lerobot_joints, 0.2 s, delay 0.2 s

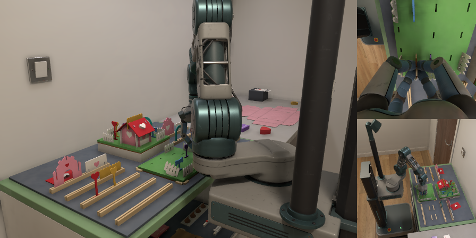R joints -48 100 11 123 -1 45 -5, 370 -123 80, 1 1 -100, 70 -72 0, 4, tips 0 -12 156, 11 0 157, 0 12 156, -11 0 157. Torso joints 595. Base. Camera -152 761 470, 54 -80 -27, -83 -56 0
{"j1.pos": -48.0, "j2.pos": 99.9, "j3.pos": 11.2, "j4.pos": 123.3, "j5.pos": -1.0, "j6.pos": 45.3, "j7.pos": -5.3, "grip.pos": 3, "thumb_x.pos": 0.0, "thumb_y.pos": -11.7, "thumb_z.pos": 156.1, "index_x.pos": 11.2, "index_y.pos": 0.0, "index_z.pos": 156.9, "middle_x.pos": 0.0, "middle_y.pos": 11.7, "middle_z.pos": 156.3, "ring_x.pos": -11.4, "ring_y.pos": 0.0, "ring_z.pos": 156.6, "t1.pos": 595.0, "forward.pos": 0.0, "left.pos": 0.0, "turn_left.pos": 0.0}

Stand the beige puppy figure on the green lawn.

{"j1.pos": -47.9, "j2.pos": 99.8, "j3.pos": 12.5, "j4.pos": 124.0, "j5.pos": -1.0, "j6.pos": 43.4, "j7.pos": -5.4, "grip.pos": 0, "thumb_x.pos": 0.0, "thumb_y.pos": -0.3, "thumb_z.pos": 149.5, "index_x.pos": -9.0, "index_y.pos": 0.0, "index_z.pos": 143.8, "middle_x.pos": 0.0, "middle_y.pos": -6.5, "middle_z.pos": 144.6, "ring_x.pos": 7.8, "ring_y.pos": 0.0, "ring_z.pos": 145.0, "t1.pos": 595.0, "forward.pos": 0.0, "left.pos": 0.0, "turn_left.pos": 0.0}
